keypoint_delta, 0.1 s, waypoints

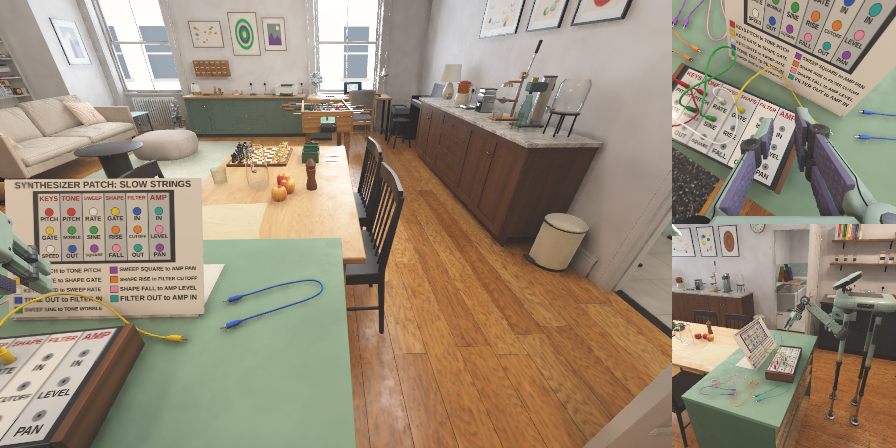R -413 247 271, -28 84 46, 86 0 51, 24. Base. Head -1 31. Camera 489, 0 51 86, 100 0 0

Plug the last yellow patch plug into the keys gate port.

R582537564496508467486508481 B500500500
